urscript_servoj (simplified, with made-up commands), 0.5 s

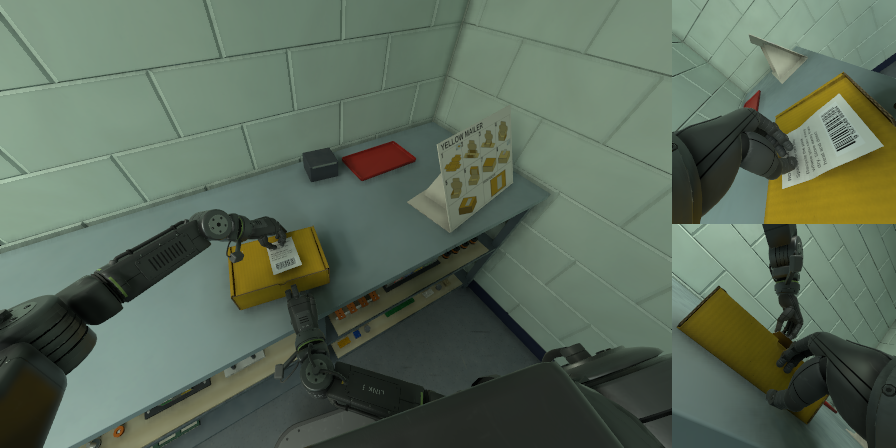R joints -2 13 -58 96 -82 -54 94, 424 9 841, 73 5 -68, 68 3 73, 31, tips 13 17 104, 20 61 105, 5 61 105, -9 34 55, -18 33 50. L joints 61 28 -80 72 96 -38 -41, 575 25 894, 6 -16 -98, -36 92 -17, 8, tips 13 -29 104, 17 -50 105, 4 -50 105, -11 -50 102, -23 -52 92. Torso joints 796. Base. Head -15 49. Camera 125 -21 1464, 63 -17 -75, -27 -96 0
right: servoj([-0.0297, 0.2299, -1.0090, 1.6707, -1.4245, -0.9484, 1.6381])
right: rq_move(156)
right: set_thumb([0.013, 0.017, 0.104])
right: set_index([0.020, 0.061, 0.105])
right: set_middle([0.005, 0.061, 0.105])
right: set_ring([-0.009, 0.034, 0.055])
right: set_little([-0.018, 0.033, 0.050])
left: servoj([1.0575, 0.4815, -1.3945, 1.2576, 1.6740, -0.6593, -0.7176])
left: rq_move(230)
left: set_thumb([0.013, -0.029, 0.104])
left: set_index([0.017, -0.050, 0.105])
left: set_middle([0.004, -0.050, 0.105])
left: set_ring([-0.011, -0.050, 0.102])
left: set_little([-0.023, -0.052, 0.092])
set_torso([0.796])
set_base([0.000, 0.000, 0.0000])
set_head([-0.2694, 0.8541])

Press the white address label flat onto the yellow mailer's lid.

right: servoj([-0.0183, 0.2225, -1.0032, 1.6605, -1.4155, -0.9408, 1.6335])
right: rq_move(155)
right: set_index([0.021, 0.061, 0.105])
left: servoj([1.0396, 0.5356, -1.4210, 1.3639, 1.6133, -0.6200, -0.6398])
left: rq_move(189)
left: set_thumb([0.009, -0.016, 0.107])
left: set_middle([0.004, -0.050, 0.106])
left: set_ring([-0.011, -0.051, 0.102])
set_base([0.000, 0.000, 0.0002])
set_head([-0.2676, 0.8543])
